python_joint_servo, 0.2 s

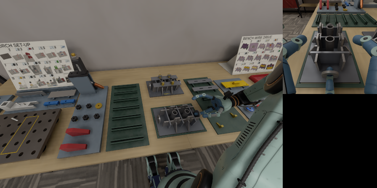R joints 52 30 105 43 108 -42, 280 -145 90, 1 96 -28, 87 -14 -48, 103, tips 0 -60 146, 52 30 146, -50 29 147. Torso joints 146. Base. Camera 60 199 536, 64 -9 -77, -14 -99 0
arm.servo_j([0.904, 0.527, 1.833, 0.744, 1.890, -0.741])
arm.gripper.move(0.103)
arm.move_thumb(0.000, -0.060, 0.146)
arm.move_index(0.052, 0.030, 0.146)
arm.move_middle(-0.050, 0.029, 0.147)
torso.move(0.146)
base.move(0.000, 0.000, 0.000)

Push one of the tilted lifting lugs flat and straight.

arm.servo_j([0.904, 0.526, 1.833, 0.744, 1.893, -0.740])
arm.gripper.move(0.106)
arm.move_middle(-0.053, 0.032, 0.147)
